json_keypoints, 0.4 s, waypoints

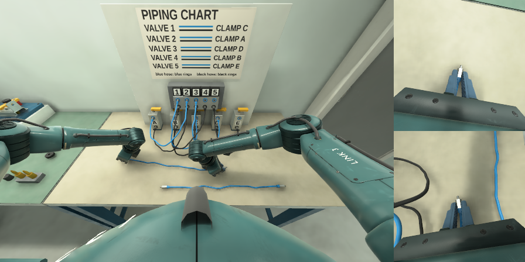R 420 -116 16, 14 -55 -83, -97 -26 0, 11. L 474 359 16, 8 57 -82, 99 -14 0, 11. Base. Head 0 45. Camera 109 -1 568, 71 0 -71, 0 -100 0
{"right": {"points": [402.5, -50.1, 114.6, 435.0, -111.6, 15.5, 404.8, -119.7, 15.5]}, "left": {"points": [464.3, 290.0, 113.4, 489.7, 356.4, 15.6, 458.8, 360.9, 15.6]}, "base": [0.0, 0.0, 0.000], "head": [-0.001, 0.787]}

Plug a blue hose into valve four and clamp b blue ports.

{"right": {"points": [386.8, -55.5, 253.9, 431.2, -106.8, 154.5, 414.0, -117.7, 154.5]}, "left": {"points": [453.2, 265.0, 236.6, 500.6, 319.2, 140.1, 482.7, 327.9, 138.3]}, "head": [-0.001, 0.784]}
